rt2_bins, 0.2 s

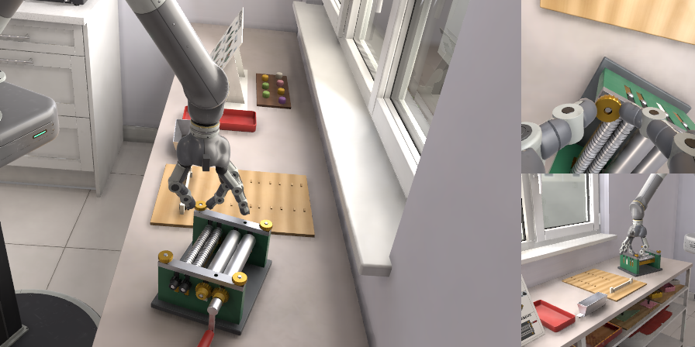R 479 236 152, 0 0 -100, 80 60 0, 22, tips 0 -24 175, 30 94 176, 0 21 178, -30 96 176. Base. Camera 961 -597 858, -32 78 -54, 89 44 10

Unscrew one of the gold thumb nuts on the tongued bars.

0 128 128 128 128 128 180 243 128 128 128 128 128 128 128 128 128 128 128 128 128 128 128
